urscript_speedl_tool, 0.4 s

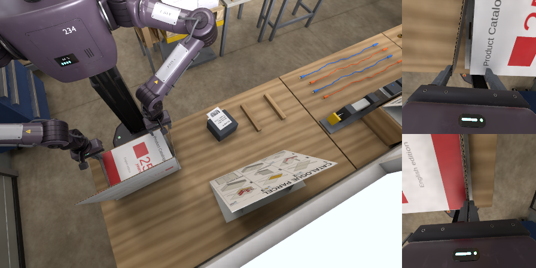R -464 823 250, 0 100 0, -89 0 -46, 2. L -191 821 387, -3 100 -1, -91 -3 -42, 80. Base. Camera 908, 0 91 41, 100 -1 0

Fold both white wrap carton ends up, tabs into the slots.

speedl(in_tool([0.000, 0.000, 0.000, 0.00, 0.00, 0.00]), a=5) # right
rq_move(247) # right
speedl(in_tool([0.011, 0.002, -0.009, -0.28, -0.01, 0.47]), a=5) # left
rq_move(68) # left
set_base([0.000, 0.000, 0.000])
